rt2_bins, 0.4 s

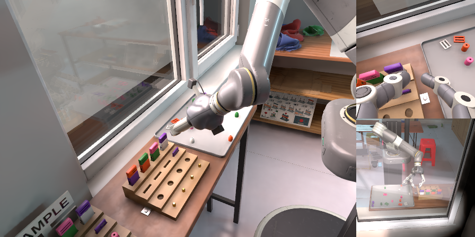R 558 169 109, 72 -11 -69, -32 -93 -19, 16, tips 0 -21 176, 30 124 157, 0 19 178, -30 125 157. Camera 271 692 552, 40 -72 -56, -90 -44 -8

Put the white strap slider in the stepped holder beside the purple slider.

0 140 111 134 155 163 102 228 128 128 128 128 128 128 128 128 128 128 128 128
